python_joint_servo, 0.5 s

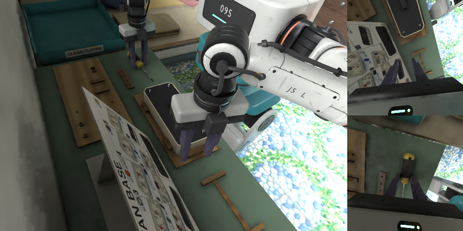R joints 82 71 -86 137 -94 89 -23, 307 -258 12, -1 1 -100, -100 0 1, 38. L joints 107 56 -90 103 103 -102 -61, 443 281 154, 0 0 -100, -94 33 0, 45. Torso joints 275. Base. Camera 672 467 583, -42 -52 -74, -83 55 9
right.servo_j([1.432, 1.234, -1.504, 2.394, -1.639, 1.555, -0.410])
right.gripper.move(0.038)
left.servo_j([1.868, 0.972, -1.566, 1.790, 1.790, -1.777, -1.065])
left.gripper.move(0.045)
torso.move(0.275)
base.move(0.000, 0.000, 0.000)

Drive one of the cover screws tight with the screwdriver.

right.servo_j([1.422, 1.235, -1.509, 2.393, -1.653, 1.547, -0.411])
